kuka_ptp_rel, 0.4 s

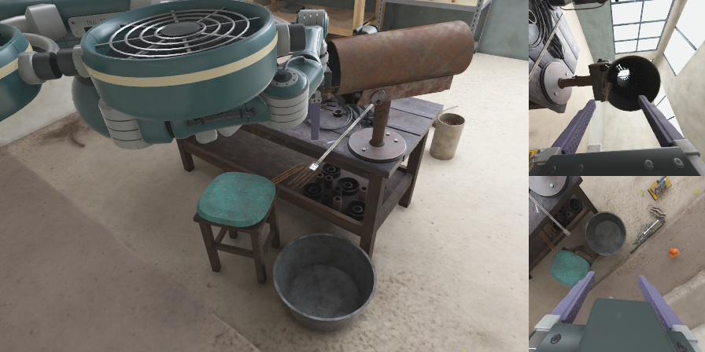R joints 89 6 -78 79 -94 102 -107, 349 2 959, 0 0 -100, 0 -100 0, 80. L joints -8 71 -47 108 -78 -59 49, 379 341 893, 100 7 2, -2 0 100, 80. Torso joints 523. Camera 198 -719 1421, 3 77 -64, 99 -10 -8

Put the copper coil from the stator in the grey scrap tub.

R: PTP_REL {A1 0.94, A2 -0.15, A3 0.24, A4 -0.34, A5 0.79, A6 0.49, A7 -0.02}
L: PTP_REL {A1 -0.01, A2 1.34, A3 0.07, A4 1.56, A5 1.19, A6 -0.41, A7 -0.60}
SET_torso({t1 -29.9})
